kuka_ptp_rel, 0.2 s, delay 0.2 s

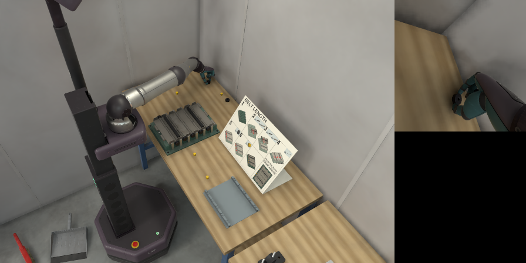R joints -16 93 49 36 -97 37 36, 741 337 16, 15 -27 -95, 86 51 0, 14, tips 15 27 125, 15 68 126, 7 43 75, -10 40 66, -21 39 60. Torso joints 825. Base. Camera -173 -1131 1488, 32 57 -75, 87 -49 1

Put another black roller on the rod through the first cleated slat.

PTP_REL {A1 0.97, A2 -0.82, A3 2.08, A4 1.35, A5 -1.58, A6 1.29, A7 -0.15}
GRIP(0.0)
SET_thumb({thumb_x 0.9, thumb_y 1.1, thumb_z -0.1})
SET_index({index_x 0.9, index_y -1.2, index_z -0.1})
SET_middle({middle_x 0.1, middle_y 0.1, middle_z -1.7})
SET_ring({ring_x 0.1, ring_y 0.0, ring_z -2.6})
SET_little({little_x 0.9, little_y 0.0, little_z -1.5})
SET_torso({t1 1.3})
